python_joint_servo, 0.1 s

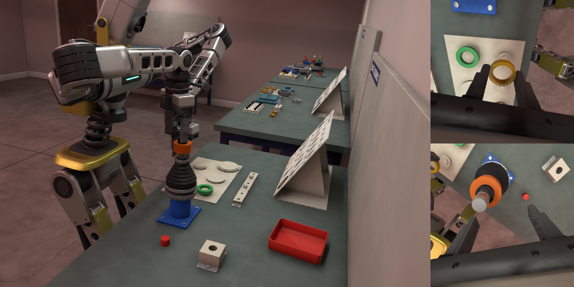R joints 118 45 -101 122 -68 88 21, 345 -146 296, 0 0 -100, 81 -59 0, 80. L joints 119 11 -127 127 -81 50 5, 278 42 147, -1 0 -100, -99 15 1, 40. Torso joints 412. Base. Camera 745 -1009 632, -29 89 -35, 94 33 7
right.servo_j([2.062, 0.784, -1.757, 2.126, -1.194, 1.535, 0.359])
right.gripper.move(0.080)
left.servo_j([2.081, 0.192, -2.209, 2.224, -1.420, 0.865, 0.085])
left.gripper.move(0.040)
torso.move(0.412)
base.move(0.000, 0.000, 0.000)

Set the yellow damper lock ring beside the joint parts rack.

right.servo_j([2.050, 0.669, -1.735, 2.075, -1.179, 1.517, 0.352])
left.servo_j([1.978, 0.158, -2.319, 2.236, -1.646, 0.798, 0.294])
left.gripper.move(0.001)
